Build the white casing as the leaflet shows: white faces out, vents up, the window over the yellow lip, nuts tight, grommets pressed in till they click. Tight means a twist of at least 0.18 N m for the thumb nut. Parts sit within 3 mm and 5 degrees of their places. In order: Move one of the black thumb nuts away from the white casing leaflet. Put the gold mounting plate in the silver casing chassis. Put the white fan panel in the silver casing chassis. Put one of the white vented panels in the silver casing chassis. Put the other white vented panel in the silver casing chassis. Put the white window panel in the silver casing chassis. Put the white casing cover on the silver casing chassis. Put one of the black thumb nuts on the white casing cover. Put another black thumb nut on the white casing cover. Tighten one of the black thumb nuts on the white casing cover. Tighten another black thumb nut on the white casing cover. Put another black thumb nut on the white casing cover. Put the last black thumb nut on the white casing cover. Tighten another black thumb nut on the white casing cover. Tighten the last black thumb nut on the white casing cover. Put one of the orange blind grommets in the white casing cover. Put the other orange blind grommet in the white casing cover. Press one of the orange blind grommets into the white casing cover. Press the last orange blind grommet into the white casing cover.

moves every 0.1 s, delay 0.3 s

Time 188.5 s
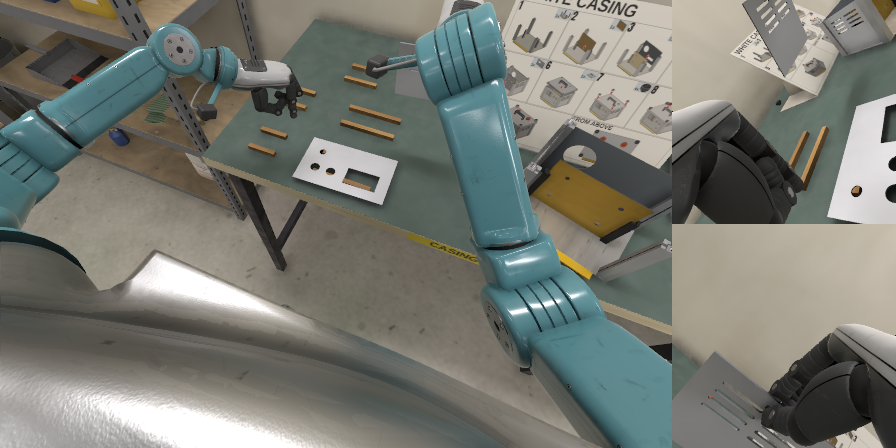C562 R542570363519585550529447580000t516540624i522551626m505553625e555584267 L477606372529595512412531465000t521456580i518452625m506457574e397571304 E523562

B503487500
hold
hold
hold
hold
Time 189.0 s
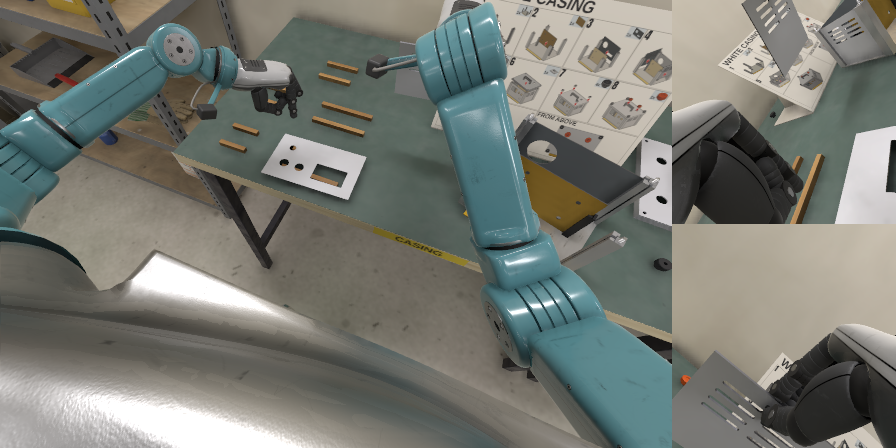C562 R542570363519585550529447579000t516540624i522551626m505553625e555584267 L477606372529595512412531465000t521456580i518452625m506457574e397571304 E523562

hold
R511499493499496500500e522502498
R523499486498491499500e546501494
R535499479496486499500e566498488
R542499475495484499500e576491481
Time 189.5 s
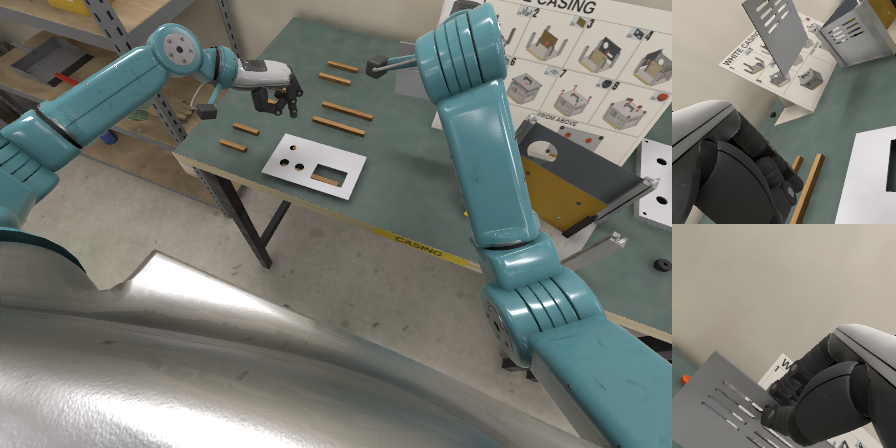C562 R542570363519585550529447579000t516540624i522551626m505553625e555584267 L477606372529595512412531465000t521456580i518452625m506457574e398571304 E523562

R544499473495483499500e575488474
R544499473495482500500e563489469
R545499472495482500500
R545498472495482499500
R545498472495481499500
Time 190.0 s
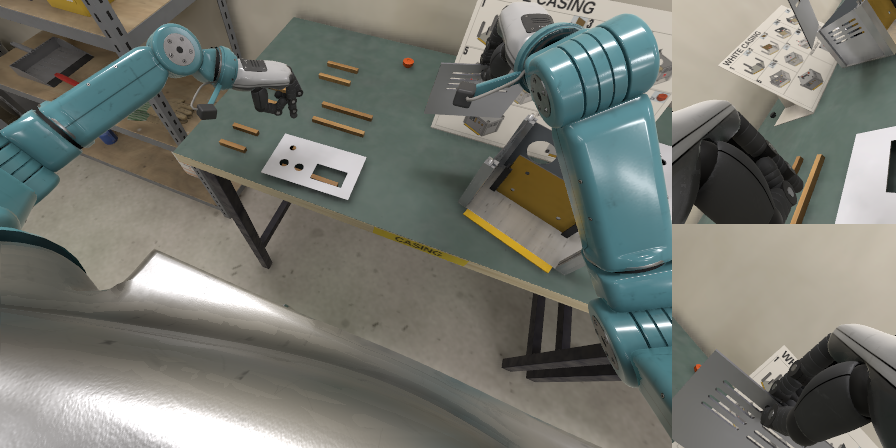C562 R560570352509587548509452587000t516540624i522551626m505553625e587582259 L477606372529595512412531465000t521456580i518452625m506457574e398571304 E523562

R545498473495482499500
R546498473495482499500
R545498473495482499500
R545498474495482500500
R545498474495482500500
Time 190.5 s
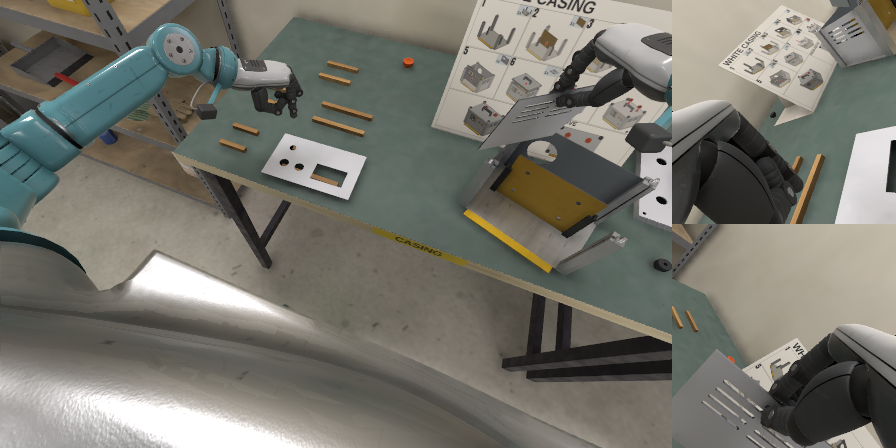C562 R582570338496591540479460589000t516540624i522551626m505553625e611575241 L477606372529595512412531465000t521456580i518452625m506457574e398571304 E523562

R545498474495483499500
R544499474495483499500
R541499475495483499500
R538499477496485499500
R529499482497488499500
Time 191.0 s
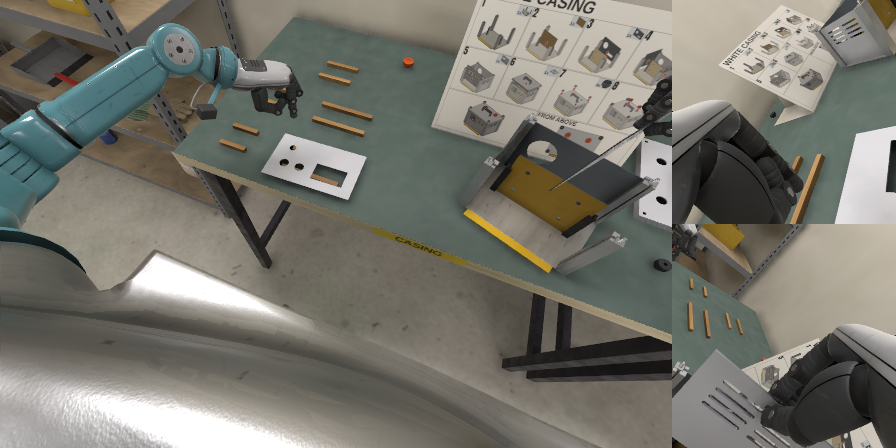C562 R606569323486595529450468581000t516540624i522552626m505553625e621566229 L477606372529595512412531465000t521456580i518452625m506457574e398571304 E523562

R519499488497492499500
R509500494498496499500
hold
hold
R500500500
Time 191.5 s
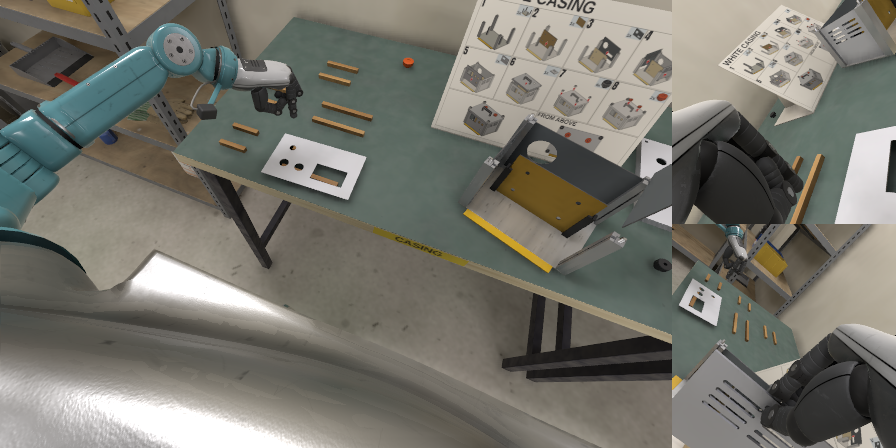C562 R623569312481596520432473568000t516540624i522552626m505553625e624559231 L477606372529595512412531465000t521456580i518452625m506457574e398571304 E523562

R500500500499500500500
R500504501498500499500
R499507502497500498500
R499508502497501498500
R499506502498501498500
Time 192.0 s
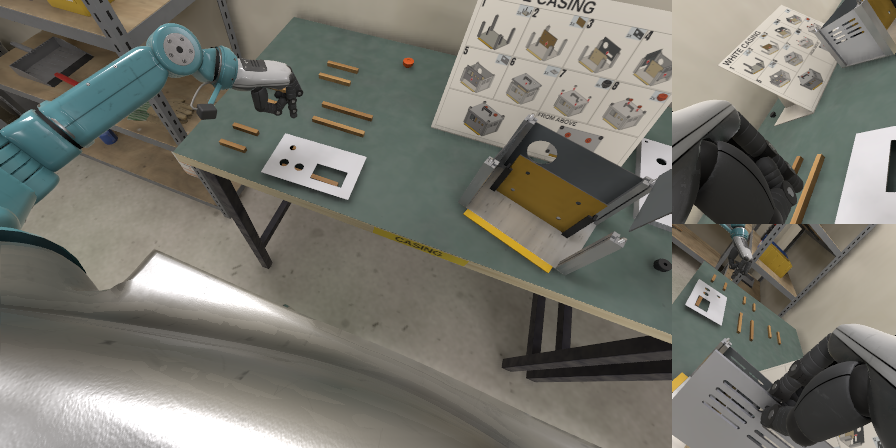C562 R623569312482597519431474567000t516540624i522552626m505553625e624558231 L477606372529595512412531465000t521456580i518452625m506457574e398571304 E523562

R500504501
R500501500
hold
hold
R500502500499500500500
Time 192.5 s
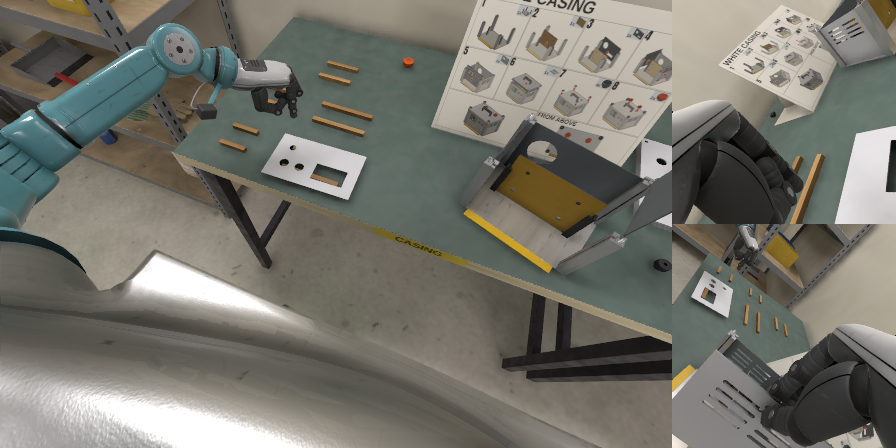C562 R623572313485598515431479569000t516540624i522552626m505553625e624559232 L477606372529595512412531465000t521456580i518452625m506457574e398571304 E523562

R499505500
R499506500
R500506500
R500506500
R500505500
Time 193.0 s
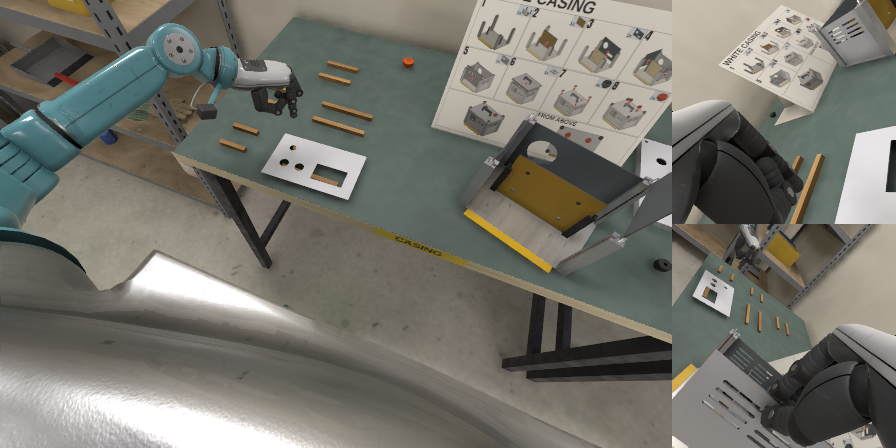C562 R623573313485598514431479569000t516540624i522552626m505553625e623559232 L477606372529595512412531465000t521456580i518452625m506457574e398571304 E523562

R500503500
hold
hold
hold
R500511500
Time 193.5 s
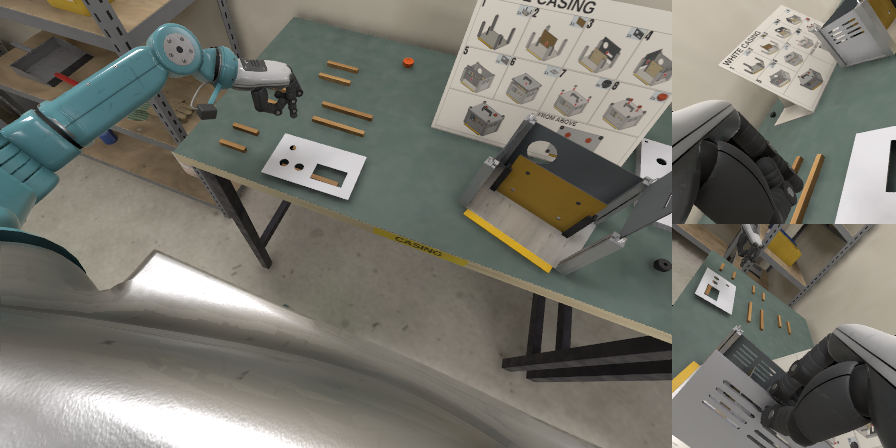C562 R623576312485598514431479569000t516540624i522552626m505553625e623560232 L477606372529595512412531465000t521456580i518452625m506457574e398571304 E523562

R500522500
R500528500
R500529500
R499530500
R499530500
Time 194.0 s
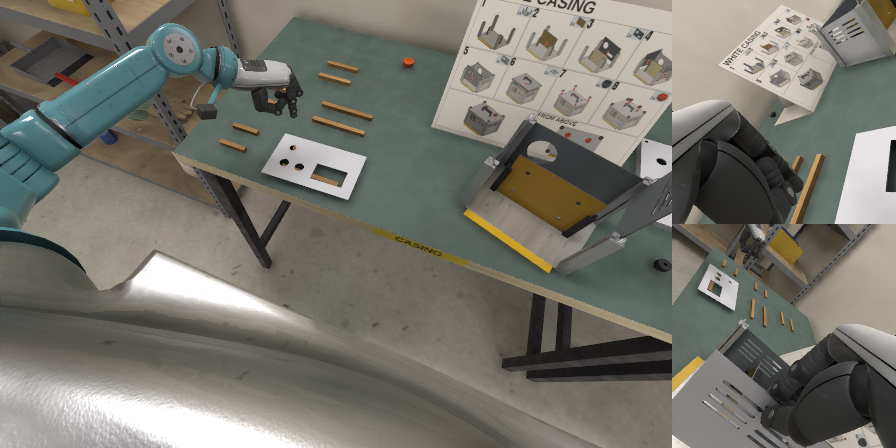C562 R623582312485598514431479569000t516540624i522552626m505553625e623562231 L477606372529595512412531465000t521456580i518452625m506457574e398571304 E523562

R500529500
R500528500
R500523499
R500517500
R500512500
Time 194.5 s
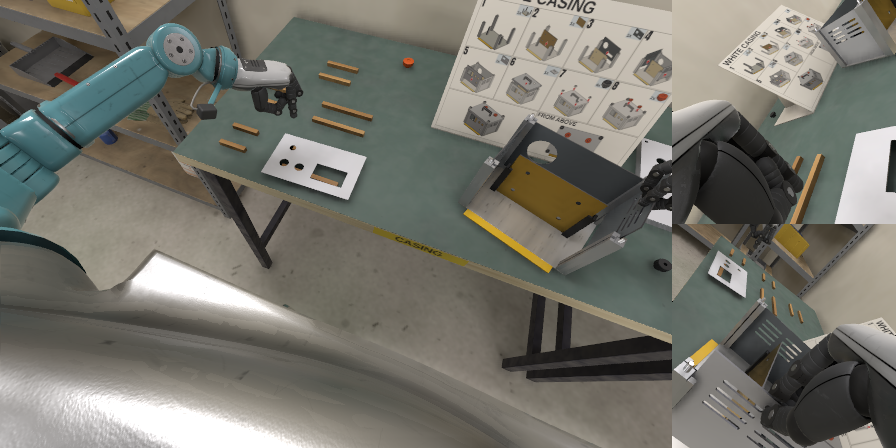C562 R623598313485598514431479569000t516540624i522552626m505553625e620568229 L477606372529595512412531465000t521456580i518452625m506457574e398571304 E523562

R500510500
R500506500
Rt503513496i498489495
hold
hold
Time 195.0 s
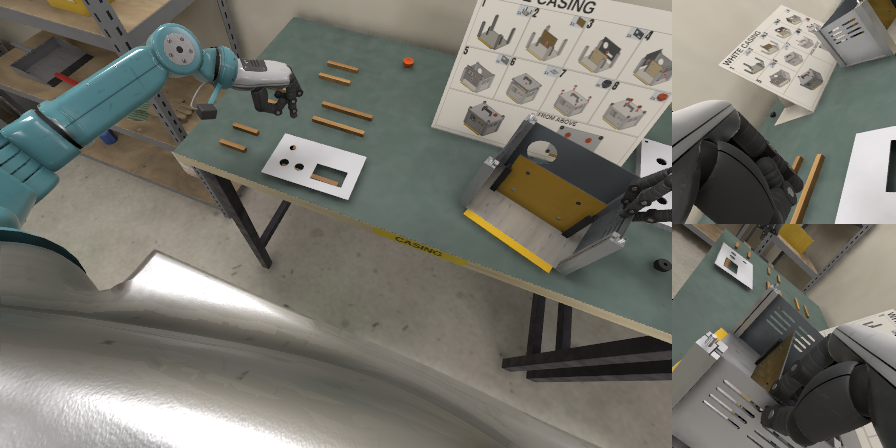C562 R623606312485598514431479569000t516540624i522552626m505553625e618571229 L477606372529595512412531465000t521456580i518452625m506457574e398571304 E523562

Rt502506498i499494498m500497498
Rt500500499i500499500m500499500
Rt500499500i500501500m500501500
Rt500498500i500501500m500502500
Rt500498500i500502500m500503500
Rt500497500i500503500m500503500
